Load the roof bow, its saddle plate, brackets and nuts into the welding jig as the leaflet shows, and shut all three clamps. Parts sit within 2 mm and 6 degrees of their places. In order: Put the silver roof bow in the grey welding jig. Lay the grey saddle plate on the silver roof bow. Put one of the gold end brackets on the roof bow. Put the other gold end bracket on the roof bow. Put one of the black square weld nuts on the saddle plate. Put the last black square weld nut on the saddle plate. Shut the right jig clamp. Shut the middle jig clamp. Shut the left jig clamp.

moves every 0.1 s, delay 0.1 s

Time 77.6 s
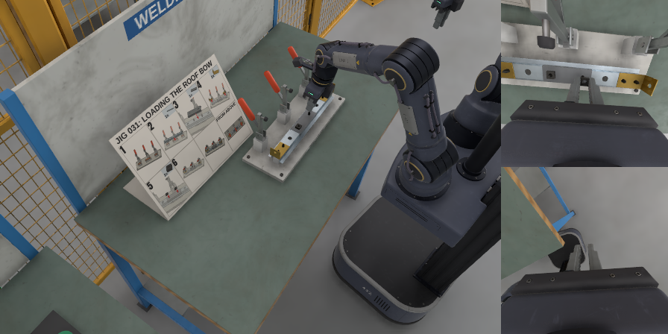C554 R671736576500600500585500553013e715650517 L550752489488599507555500583016e587652425

hold
hold
L500500499
L500501497500501500500
L500503496
L500504496
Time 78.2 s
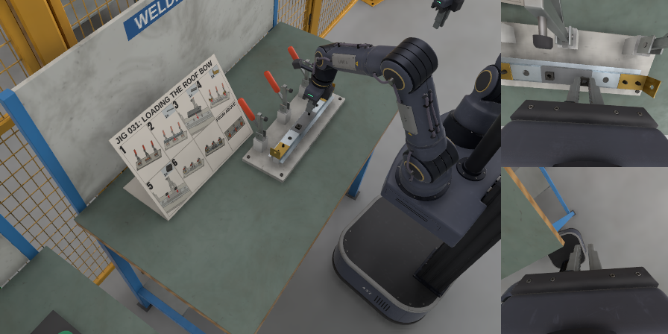C554 R671736576500600500585500553013e715650517 L550753489488599507555500583016e586652425

L500505497
L500505498
L500505499
L501505499
L501505499
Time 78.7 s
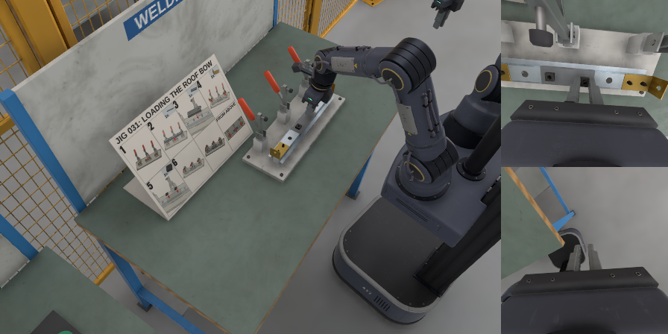C554 R671736576500600500585500553013e715650517 L549756488488599507556500583016e585653426

L501506499
L501505499
hold
L501502499
hold
L501503499500500500515
L501503499500500500512
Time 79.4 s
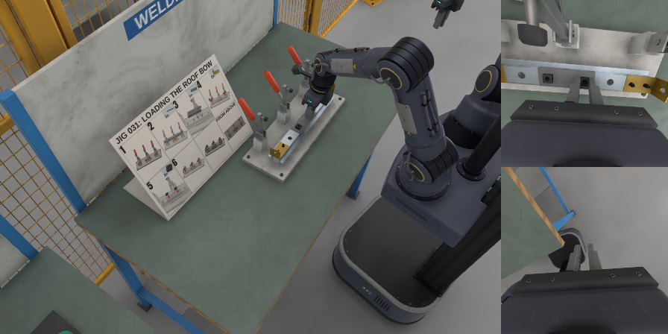C554 R671736576500600500585500553013e715650517 L549758488488599508556500583016e585653427

L500500499
hold
hold
hold
hold
